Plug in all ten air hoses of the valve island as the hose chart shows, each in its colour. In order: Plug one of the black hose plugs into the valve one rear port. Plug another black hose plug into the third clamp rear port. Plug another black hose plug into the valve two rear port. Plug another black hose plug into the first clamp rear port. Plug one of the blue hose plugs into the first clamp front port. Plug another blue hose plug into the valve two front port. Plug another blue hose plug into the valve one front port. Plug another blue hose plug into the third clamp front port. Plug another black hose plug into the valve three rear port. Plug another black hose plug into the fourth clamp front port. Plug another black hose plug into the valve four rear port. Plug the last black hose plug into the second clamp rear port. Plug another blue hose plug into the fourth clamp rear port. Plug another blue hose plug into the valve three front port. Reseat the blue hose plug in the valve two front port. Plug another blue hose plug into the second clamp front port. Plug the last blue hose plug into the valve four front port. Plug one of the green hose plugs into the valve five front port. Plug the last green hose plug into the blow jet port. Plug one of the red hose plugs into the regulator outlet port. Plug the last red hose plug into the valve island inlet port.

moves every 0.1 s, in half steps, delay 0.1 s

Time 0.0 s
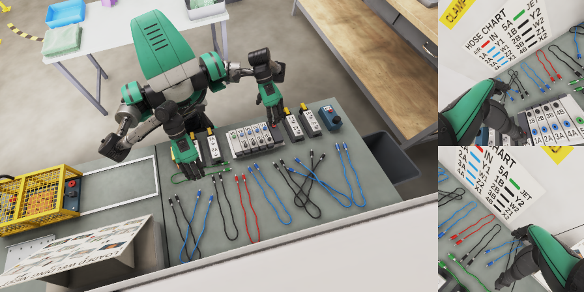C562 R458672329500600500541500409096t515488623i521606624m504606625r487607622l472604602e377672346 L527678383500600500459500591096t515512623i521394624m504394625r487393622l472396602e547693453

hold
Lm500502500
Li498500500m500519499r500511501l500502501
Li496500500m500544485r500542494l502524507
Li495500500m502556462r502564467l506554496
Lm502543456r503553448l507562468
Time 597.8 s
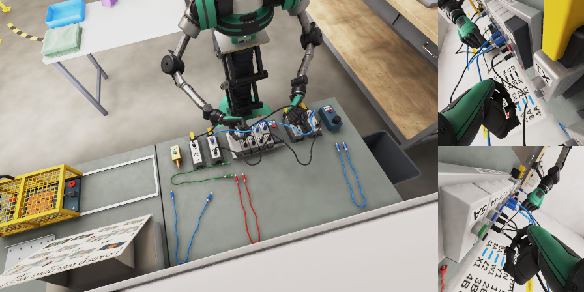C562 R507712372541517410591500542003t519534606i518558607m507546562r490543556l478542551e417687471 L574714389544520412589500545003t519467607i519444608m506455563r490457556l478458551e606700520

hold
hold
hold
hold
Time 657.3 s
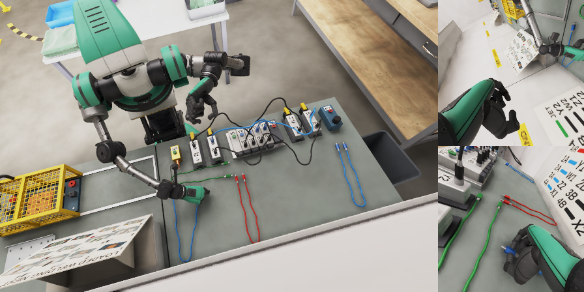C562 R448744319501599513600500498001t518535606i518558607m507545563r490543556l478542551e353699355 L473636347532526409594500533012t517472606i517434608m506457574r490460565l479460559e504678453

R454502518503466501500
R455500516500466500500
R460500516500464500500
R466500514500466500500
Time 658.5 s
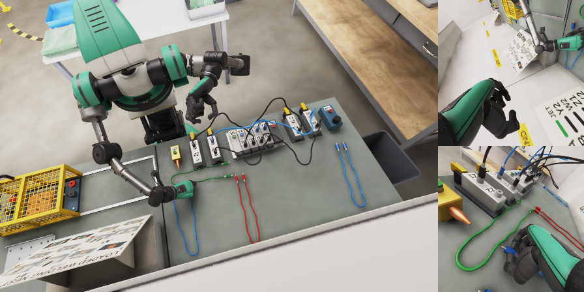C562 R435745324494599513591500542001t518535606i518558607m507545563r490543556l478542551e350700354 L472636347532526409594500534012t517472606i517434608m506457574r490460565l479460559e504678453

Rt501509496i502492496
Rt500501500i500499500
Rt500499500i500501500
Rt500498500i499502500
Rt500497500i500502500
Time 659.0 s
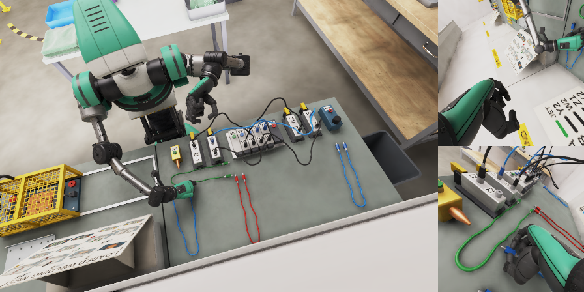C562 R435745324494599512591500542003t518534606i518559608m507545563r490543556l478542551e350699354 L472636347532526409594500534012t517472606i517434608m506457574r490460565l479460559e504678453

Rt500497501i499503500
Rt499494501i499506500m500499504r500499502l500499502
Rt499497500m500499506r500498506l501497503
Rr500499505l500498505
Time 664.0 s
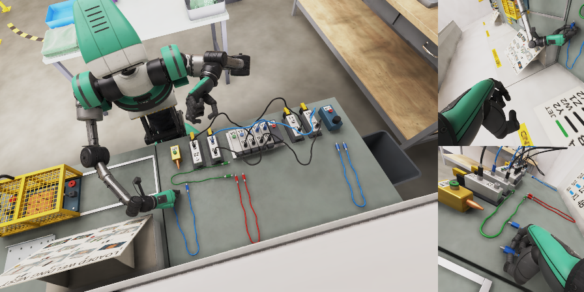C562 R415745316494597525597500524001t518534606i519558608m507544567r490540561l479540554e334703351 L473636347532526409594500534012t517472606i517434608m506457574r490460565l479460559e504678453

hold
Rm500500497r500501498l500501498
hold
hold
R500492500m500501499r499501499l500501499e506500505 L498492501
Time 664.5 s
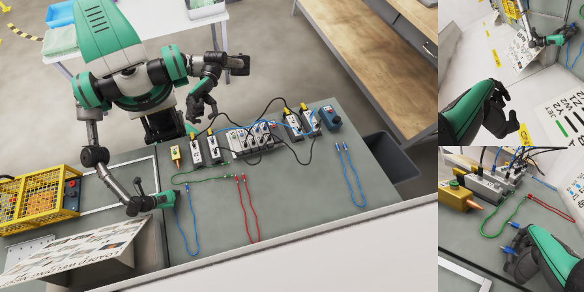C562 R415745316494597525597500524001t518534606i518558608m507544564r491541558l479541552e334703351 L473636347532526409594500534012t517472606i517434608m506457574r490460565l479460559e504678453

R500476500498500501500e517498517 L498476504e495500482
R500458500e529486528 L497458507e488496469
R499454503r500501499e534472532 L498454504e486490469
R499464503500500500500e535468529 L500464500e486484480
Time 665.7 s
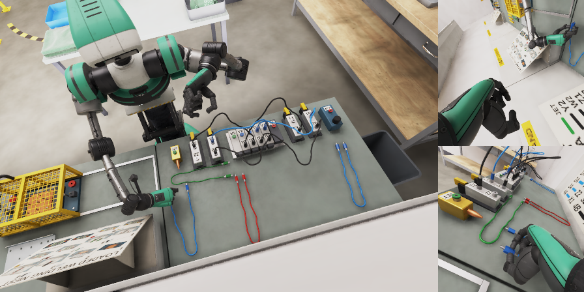C562 R415737316494597525597500524002t518535606i518558608m507544563r490542556l478541551e343698359 L473628348532526409594500534012t517472606i517434608m506457574r490460565l479460559e501677446

R508498502 B500497500
R514498503 B499494499
R516500506 B499491499
R521498505 B499489498
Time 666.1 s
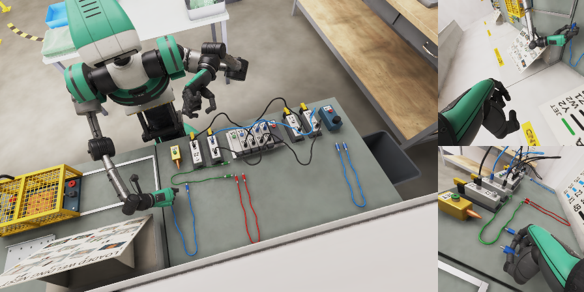C562 R416737316493597525597500524002t518535606i518558608m507544563r490542556l478541551e343697359 L471628347532526409594500533012t517472606i517434608m506457574r490460565l479460559e499677445

R525498507499498498500 B499488498
R531498506 B499487498
R534500510 B499485498
R537498511 B498484498
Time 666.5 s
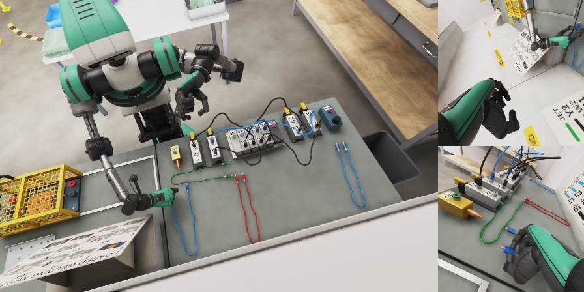C562 R416737316494597525597500524002t518535606i518558608m507544563r490542556l478541551e342695358 L465628345532526409594500533012t517472606i517434608m506457574r490460565l479460559e494677443

R536498509500500500500 B498483498
R536498509 B498483498
R536498509 B499483498
R535500508 B498484498
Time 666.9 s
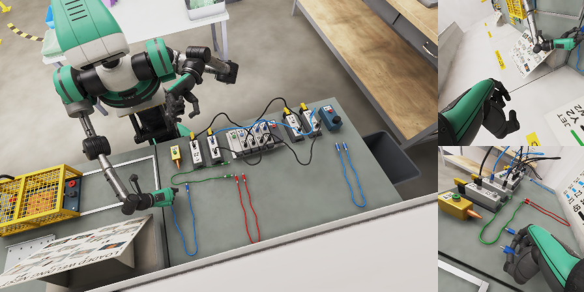C562 R415737316494597525597500524002t518535606i518558608m507544563r490542556l478541551e341692358 L457628343531526409595500532012t517472606i517434608m506457574r490460565l479460559e487677441

R533498509500498500500 B499485498
R530500508 B498486497
R527498508 B499487498
R523500506 B499489499
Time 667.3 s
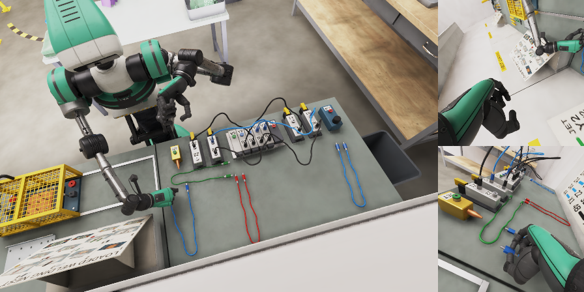C562 R415737316494597525597500524002t518535606i518558608m507544563r490542556l478541551e341687358 L451628341531526408595500532012t517472606i517434608m506457574r490460565l479460559e481677439

R521498505t501515492i504484489r500501499 B499491499
R517498503 B499494499
R509498503 B500496499
hold
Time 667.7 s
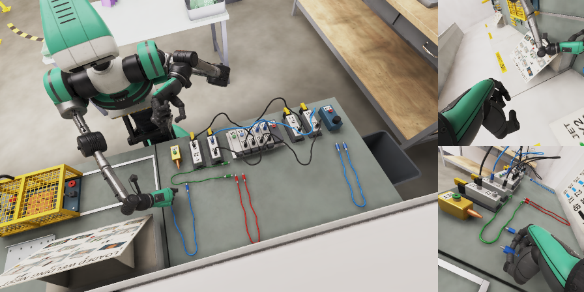C562 R415736316494597525597500524002t518535606i518558608m507544563r490543556l478541551e342683358 L448628340530526408595500532012t517472606i517434608m506457574r490460565l479460559e479677438

hold
hold
hold
hold
hold
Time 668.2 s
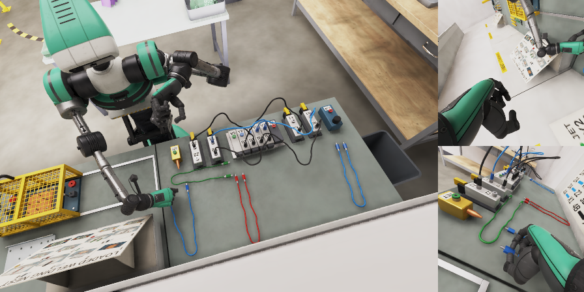C562 R415737316494597525597500524002t518535606i518558608m507544563r490543556l478541551e342683358 L448628340530526408595500531012t517472606i517434608m506457574r490460565l479460559e479677438

hold
R497498499 L495504496507502503500
R496498501 L490508492515504507500
R493498500 L485514486524506513500
R490498500 L481520484529508514500
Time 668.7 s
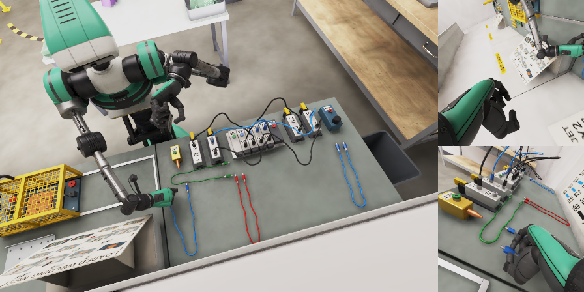C562 R415736316494597525597500524002t518535606i518558608m507544563r490543556l478541551e340685358 L447629339528533410595501530012t517472606i517434608m506457574r490460565l479460559e478675434

R489496498e480510492 L483524483533508516500
R490498500 L483526483533508516500
R492496498 L484528484533510516500
R491496501 L486530483532510514500
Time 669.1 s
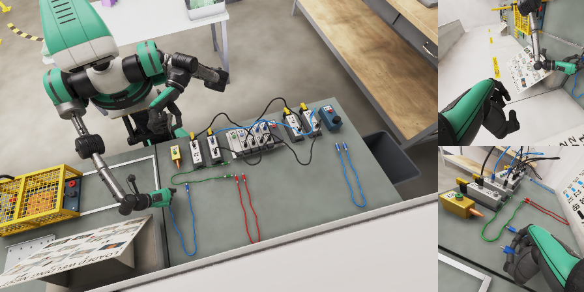C562 R413736316494597525597500524002t518535606i518558608m507544563r490543556l478541551e337687356 L443635335518555418597506525012t517472606i517434608m506457574r490460565l479460559e476673425

R490496500e483502493 L490532482532508514500
R489498498 L490536482533508516500
R489496498 L491536484534506513500
R490496500 L493540486536506509500
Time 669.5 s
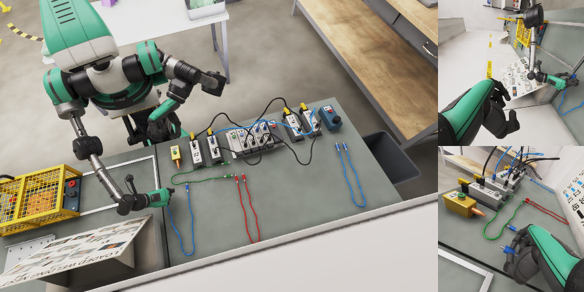C562 R411736316494597525597500524002t518535606i518558608m507544563r490543556l478541551e334688355 L440643333506573432597511521012t517472606i517434608m506457574r490460565l479460559e473671419

R491498501 L495542486536506507500
R490498500 L497544485536506507500
R490498500e485502493 L499546484536504507500
R489496498t500514493 L499550484536504507500
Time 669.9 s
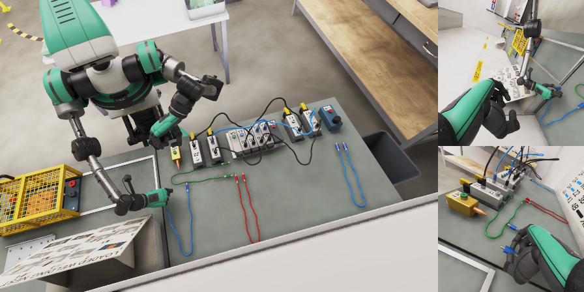C562 R409735315494597525597500524002t518535606i518558608m507544563r490543556l478541551e331689354 L439652330499588452597512520012t517472606i517434608m506457574r490460565l479460559e469670412

R490496500 L499554484536506507500
R490496500 L499556484536506507500
R492496498 L499558484536504507500
R492496498 L497562485535504505500
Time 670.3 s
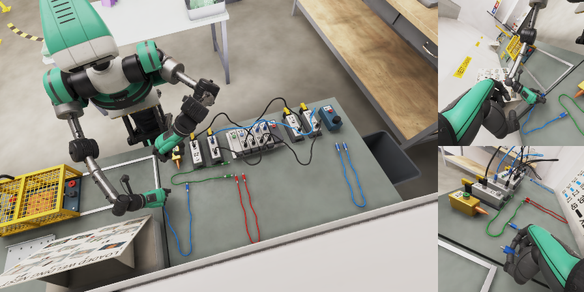C562 R407735315494597525597500524002t518534606i518558608m507544563r490543556l478541551e329690354 L439664328493597476598512519012t517472606i517434608m506457574r490460565l479460559e464669405

R489496498 L495566486535506505500
R489496498 L493572490537506504500
R489496498 L490582490537500501500
R492498498 L489592491534496496500
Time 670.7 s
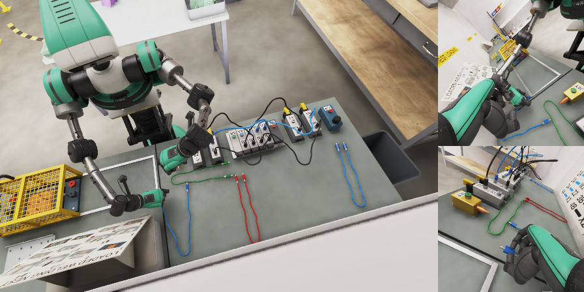C562 R405734315494597525597500524002t518534606i518558608m507544563r490543556l478541551e327690353 L438678326489599502598511518012t517472606i517434608m506457574r490460565l479460559e458670399

R490498500 L487598492533496494500
R490496500 L485600493530496494500
R490496500 L488600494525496495500
R492496498 L491598494519496496500e479522488
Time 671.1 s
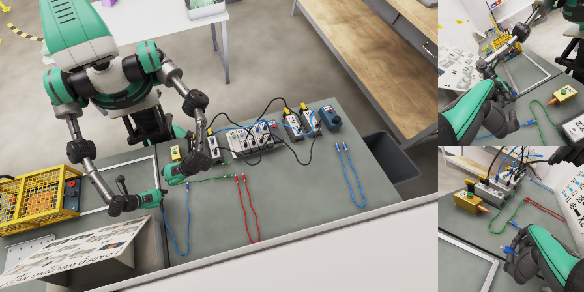C562 R403734314494597525597500524002t518534606i518558608m507544563r490543556l478541551e325691353 L435697326492597524597503523012t517472606i517434608m506457574r490460565l479460559e452675394

R492496498 L493598497510498498500
R492496498 L496596498
R493496500 L496588498
R493496500 L496574498
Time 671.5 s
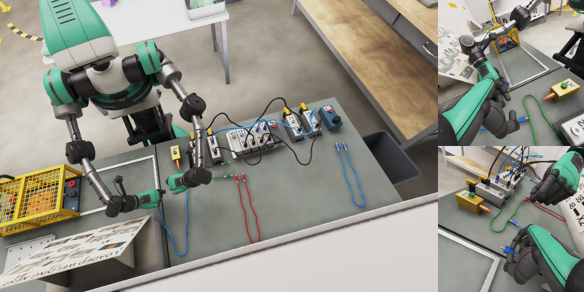C562 R401733314494597525597500524002t518534606i518558608m507544563r490543556l478541551e324692352 L434717325493595530597500524012t517472606i517434608m506457574r490460565l479460559e449681394

R493496500 L497554499
L500536500
L500518500
hold
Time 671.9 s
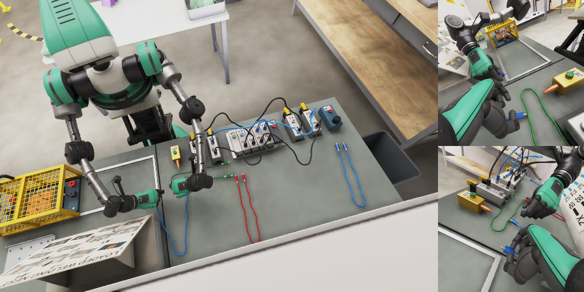C562 R400733314494597525597500524002t518534606i518558608m507544563r490543556l478541551e323692352 L434727325493595530597500524012t517472606i517434608m506457574r490460565l479460559e448684394

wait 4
L500498500
hold
hold
hold
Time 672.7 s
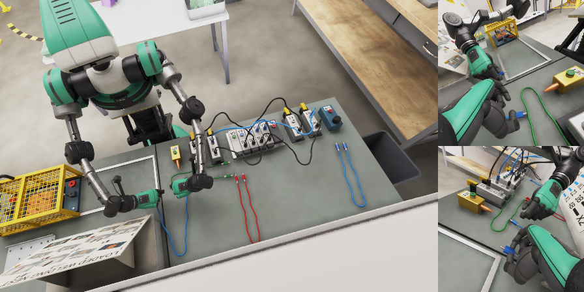C562 R400733314494597525597500524002t518534606i518558608m507544563r490543556l478541551e323692352 L434728325493595530597500524012t517472606i517434608m506457574r490460565l479460559e448684394

L500518500498506501500
L500538500497510499500
L498552501497514499500
L501552502496514498500
L499542503497512499500
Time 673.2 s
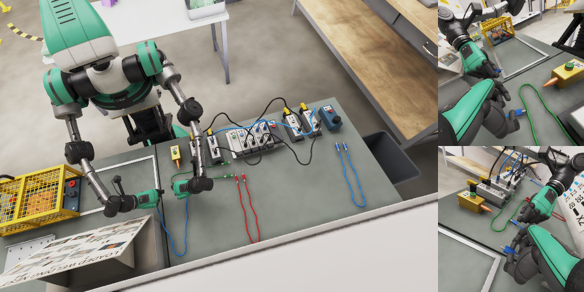C562 R400733314494597525597500524002t518534606i518558608m507544563r490543556l478541551e323692352 L434735325495596529599500517012t517472606i517434608m506457574r490460565l479460559e444685391

L501530502497508499500
L500516500
L500506500499502498500
hold
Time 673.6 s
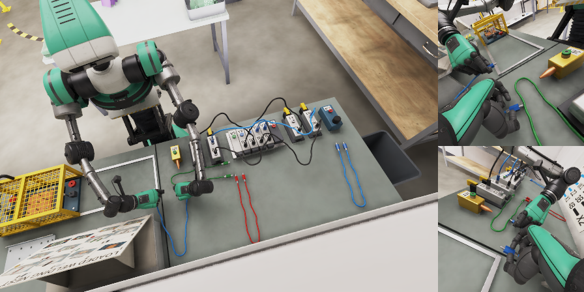C562 R400733314494597525597500524002t518534606i518558608m507544563r490543556l478541551e323692352 L434741325496596528599500512012t517472606i517434608m506457574r490460565l479460559e441685390

hold
hold
L501502502
L501508504498498501500
L502512506
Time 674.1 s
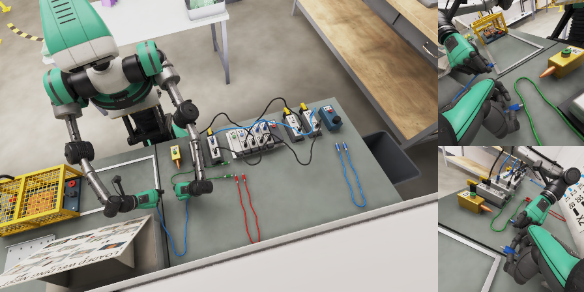C562 R400733314494597525597500524002t518534606i518558608m507544563r490543556l478541551e323692352 L434741325497596528599500512012t517472606i517434608m506457574r490460565l479460559e442686391

L502512506
L502510503
L501510502
L500510500499500498500
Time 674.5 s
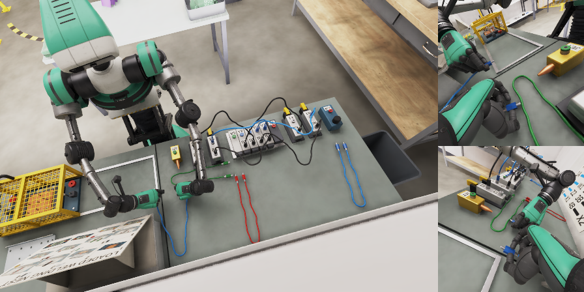C562 R400733314494597525597500524002t518534606i518558608m507544563r490543556l478541551e323692352 L435744326496596527599500513012t517472606i517434608m506457574r490460565l479460559e443687391

L500510500
L500506500
hold
hold
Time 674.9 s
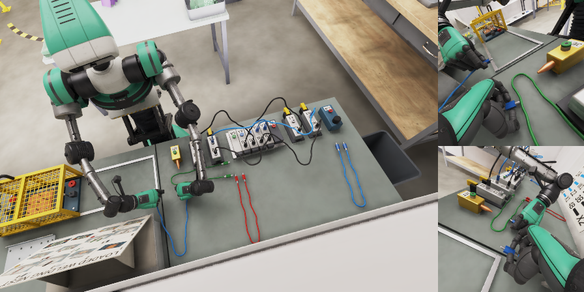C562 R400733314494597525597500524002t518534606i518558608m507544563r490543556l478541551e323692352 L435746326497596527599500513012t517472606i517434608m506457574r490460565l479460559e442687391

L501502502t500496500i500504500
L503504501t500495500i500505500
L503504501i501505500
Li500505500
